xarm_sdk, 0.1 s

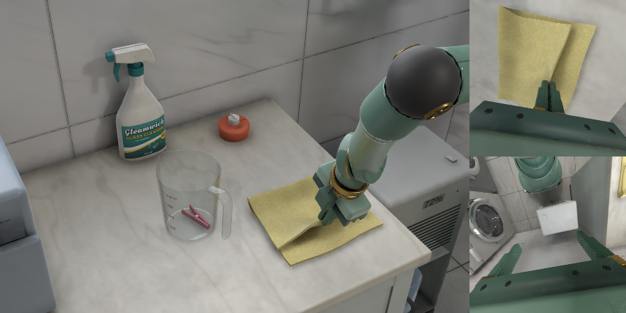R 377 6 1135, 0 0 -100, 0 100 0, 110. L 247 495 840, 33 0 -94, -94 -1 -33, 3. Camera -478 1116 1750, 67 -39 -63, -49 -87 1
right.set_servo_cartesian([377.3, 6.4, 1135.4, -179.9, -0.2, 180.0])
right.set_gripper_position(850)
left.set_servo_cartesian([247.0, 494.6, 840.3, -160.9, 0.0, -89.5])
left.set_gripper_position(25)

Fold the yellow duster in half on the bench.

right.set_servo_cartesian([377.2, 6.3, 1135.4, -179.9, -0.2, 180.0])
left.set_servo_cartesian([237.9, 493.7, 837.7, -159.4, 0.1, -89.7])
left.set_gripper_position(35)
